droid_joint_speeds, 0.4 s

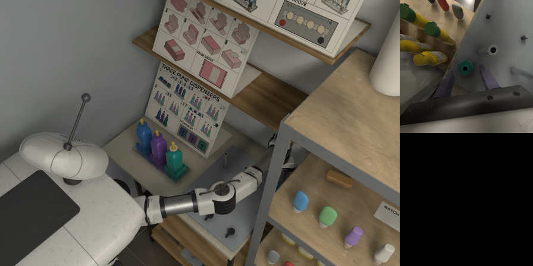R joints 46 94 -98 51 -90 97 -37, 837 -276 73, -17 -14 -98, -66 75 1, 58. Torso joints 590. Base. Camera 6 -603 1423, 46 43 -78, 67 -74 -1

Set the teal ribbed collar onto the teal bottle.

[-0.01, -0.06, -0.02, -0.07, -0.02, -0.06, -0.03, 0.48, 0.000, 0.000, 0.000, 0.000]
